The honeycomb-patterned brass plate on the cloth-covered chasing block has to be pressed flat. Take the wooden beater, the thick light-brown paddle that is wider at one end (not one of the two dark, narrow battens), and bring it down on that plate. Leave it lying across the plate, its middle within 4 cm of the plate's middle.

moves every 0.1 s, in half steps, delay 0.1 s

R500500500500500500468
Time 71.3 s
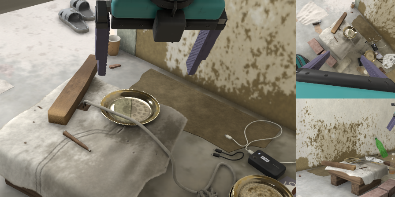C535 R506574373493588546599500515128e489517331

R494508511
R484524529502502500500
R472540547502506500500
R463552562504508499500
R457560571506508499500
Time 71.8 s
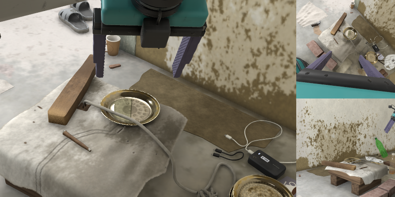C535 R501582383494588548599500512096e483523337

R454564574506510499500
R454564576506510499500
R456564577506510499500
R456564577508512500500
R456564577508512500500
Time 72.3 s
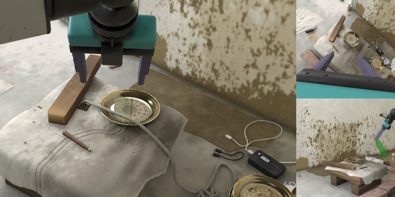C535 R489599403499585553600499502096e470539350

R454564576506512499500
R456564577506512499500
R456562577508510500500
R457560579508510500500
R457558583506512499500
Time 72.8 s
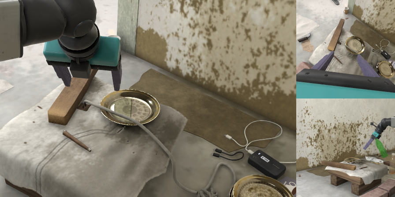C535 R477616424505581558600499492096e457555365

R456556585506510499500
R458552585506510499500
R460550588506510499500
R461544590506508501500
R464542587506508501500
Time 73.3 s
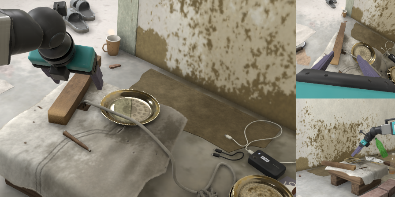C535 R466630447511578561598500483096e446569384

R468534577
R473526562
R484514540502500500500
R492506517
hold
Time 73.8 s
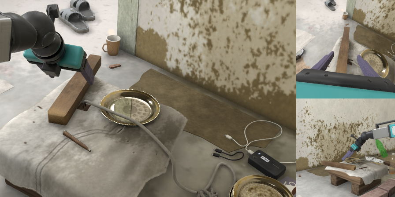C535 R461636461513577562598500480096e441575396

hold
R501516515500500500494
R502536531
R503552544
R503558547500500498504
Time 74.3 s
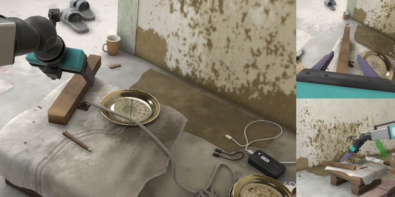C535 R461642466513577562598500480095e442581401

R503556547
R502548541500500500500
R501536533
R501528523
R502516513
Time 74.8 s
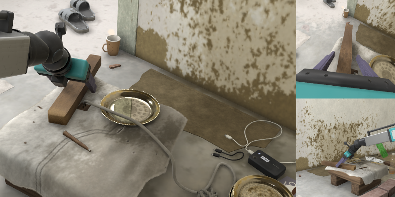C535 R462654476513577562598500480090e443592411

hold
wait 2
R500500500500500500460
R500500500500500500460
R500500500500500500460
R500500500500500500460
